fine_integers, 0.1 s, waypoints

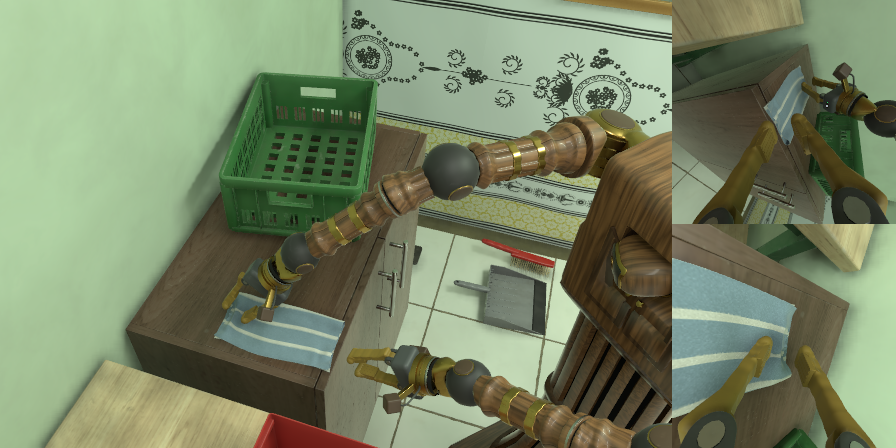R 721 -395 35, 56 -27 -78, 53 -61 59, 30. L 574 -160 69, 53 -73 -42, 25 -34 91, 20. Camera 860 368 1048, -29 -63 -72, -90 43 -1
72117,-39459,3480,23683,10016,5920,3036,57387,-16041,6895,19311,6266,3986,1987

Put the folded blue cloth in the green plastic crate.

72360,-39695,6163,23715,10116,5831,3036,57410,-16087,6799,19313,6399,4050,1987
